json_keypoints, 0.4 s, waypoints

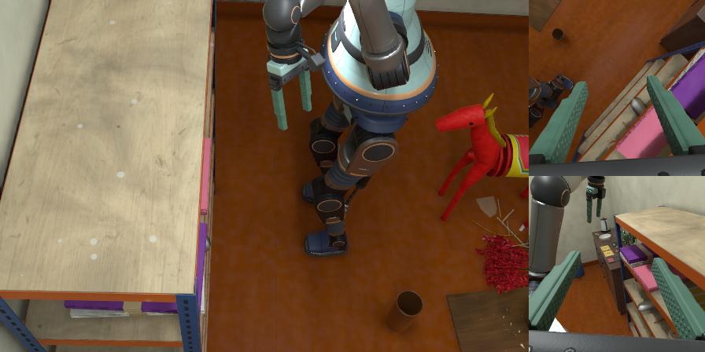R 250 -102 458, 28 96 -7, 93 -29 -21, 80. L 304 486 390, -20 30 -93, 69 72 8, 66. Camera 440 1256 1390, -6 -52 -85, -100 0 7
{"right": {"points": [216.6, -216.5, 466.4, 203.3, -87.2, 468.8, 296.6, -115.9, 447.4]}, "left": {"points": [328.1, 450.3, 501.9, 333.3, 516.9, 393.3, 274.2, 454.7, 386.4]}}

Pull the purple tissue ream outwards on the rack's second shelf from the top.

{"right": {"points": [217.1, -216.5, 466.4, 203.6, -87.2, 468.8, 297.0, -115.8, 447.2]}, "left": {"points": [349.5, 495.6, 446.5, 353.1, 585.7, 358.1, 278.2, 561.9, 366.0]}}
